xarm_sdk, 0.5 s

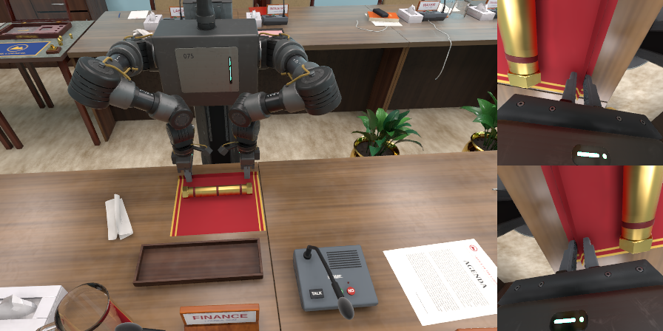R 357 -88 773, 0 0 -100, 100 2 0, 14. L 350 125 773, 0 0 -100, -100 -2 0, 14. Base. Camera 1151 100 1557, -73 3 -68, 4 100 0
right.set_servo_cartesian([356.7, -88.2, 773.0, 180.0, -0.2, 91.4])
right.set_gripper_position(108)
left.set_servo_cartesian([350.0, 125.4, 773.0, 180.0, 0.0, -88.8])
left.set_gripper_position(109)
base.move(0.0, 0.0, 0.0)

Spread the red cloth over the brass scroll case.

right.set_servo_cartesian([362.8, -88.1, 770.9, 179.9, -0.1, 91.3])
right.set_gripper_position(0)
left.set_servo_cartesian([356.6, 125.7, 770.9, 180.0, 0.0, -88.6])
left.set_gripper_position(0)
base.move(0.2, 0.0, 0.0)
